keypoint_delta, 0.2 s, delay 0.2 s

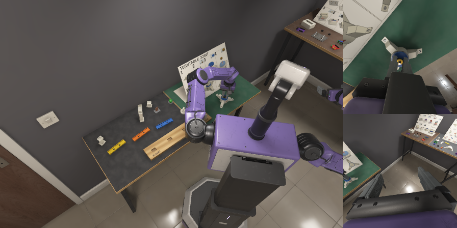R 799 829 765, 20 50 84, 97 -19 -11, 94. L 372 1182 1022, 0 100 0, 96 0 -26, 16. Base. Camera 1233, 0 81 59, 100 0 0

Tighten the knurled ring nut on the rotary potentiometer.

R500500500 L500500499495500499505500501 B500500500
